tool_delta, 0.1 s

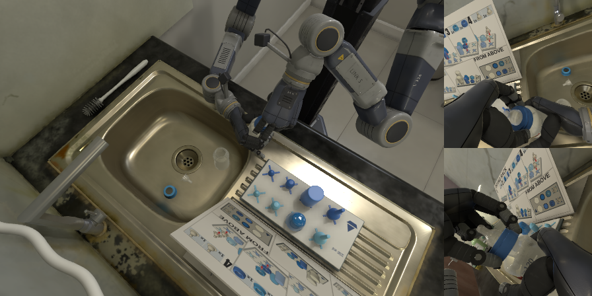R 121 602 303, 96 9 -26, -26 1 -97, 16, tips 21 10 124, 20 43 109, 5 38 103, -10 36 101, -28 95 107. L 87 547 315, -17 98 13, 36 -6 93, 35, tips 14 -22 124, 25 -70 125, 6 -72 125, -10 -43 56, -22 -41 51. Base. Camera 835, -3 91 41, 100 4 0

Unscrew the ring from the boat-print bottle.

R500500499500500500512t498493500i500511506m500516508r499515507l500506497 L500501500500500500485t504464487i496519495m500518493r500500500l501501501 B500500500
